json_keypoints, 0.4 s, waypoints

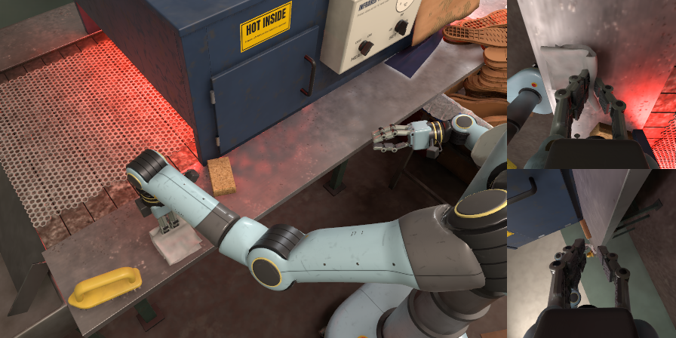R 415 -114 46, 60 77 -23, -37 0 -93, 20. L 549 494 44, 0 1 -100, 100 -4 -1, 3. Camera 38 615 934, 47 -36 -81, -61 -79 0
{"right": {"points": [343.1, -205.9, 74.4, 422.2, -114.1, 64.8, 407.7, -114.0, 27.9]}, "left": {"points": [549.7, 492.9, 164.3, 560.7, 493.5, 44.2, 537.4, 494.3, 44.4]}}

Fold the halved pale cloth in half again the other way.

{"right": {"points": [342.9, -206.0, 74.5, 422.0, -114.1, 64.9, 407.5, -114.1, 27.9]}, "left": {"points": [518.3, 475.2, 203.9, 536.2, 475.5, 84.5, 511.2, 481.0, 83.5]}}
